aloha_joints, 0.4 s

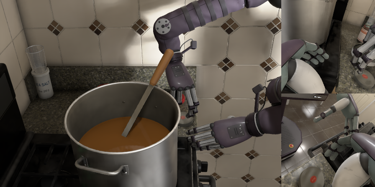R joints 13 34 15 80 6 82 -114, 563 -247 984, 0 0 -100, -42 91 0, 85, tips 15 -8 140, 24 92 141, 6 92 141, -9 32 70, -22 32 63. L joints -10 36 40 128 57 -56 -1, 486 -131 982, 34 -66 -67, -89 -45 -2, 114, tips 15 24 137, 21 -109 141, 4 -109 140, -13 -110 136, -28 -111 118. Torso joints 521. Camera 581 674 1668, 11 -82 -57, -99 -10 -5
[-0.169, 0.623, 0.697, 2.240, 1.001, -0.977, -0.020, 1.00, 0.015, 0.024, 0.137, 0.021, -0.109, 0.141, 0.004, -0.109, 0.140, -0.013, -0.110, 0.136, -0.028, -0.111, 0.118, 0.226, 0.590, 0.253, 1.396, 0.099, 1.431, -1.983, 0.75, 0.015, -0.008, 0.140, 0.024, 0.092, 0.141, 0.006, 0.092, 0.141, -0.009, 0.032, 0.070, -0.022, 0.032, 0.063, 0.521]

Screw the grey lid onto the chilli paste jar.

[-0.180, 0.745, 0.803, 2.237, 0.960, -1.305, 0.204, 1.00, 0.015, 0.024, 0.137, 0.021, -0.109, 0.141, 0.004, -0.109, 0.141, -0.013, -0.110, 0.136, -0.028, -0.111, 0.118, 0.226, 0.589, 0.254, 1.395, 0.099, 1.433, -1.982, 0.75, 0.015, -0.008, 0.140, 0.024, 0.092, 0.141, 0.006, 0.092, 0.141, -0.009, 0.032, 0.070, -0.022, 0.032, 0.063, 0.521]
